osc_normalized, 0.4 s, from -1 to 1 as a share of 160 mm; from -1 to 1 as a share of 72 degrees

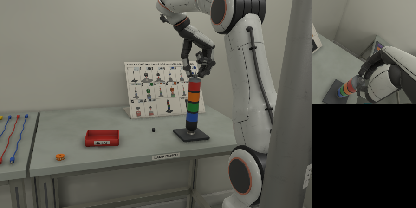R 585 -294 277, 2 0 -100, -33 -95 0, 28, tips 22 42 176, 33 92 178, 9 91 177, -14 57 93, -30 55 84. Camera -216 487 461, 77 -57 -28, -58 -81 4

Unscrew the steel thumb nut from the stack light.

[0.000, 0.002, 0.001, -0.001, -0.004, -0.179, 0.62, 0.000, 0.000, 0.000, 0.000, -0.007, 0.000, 0.000, 0.000, 0.000, 0.000, -0.003, 0.007, 0.006, -0.003, 0.003]
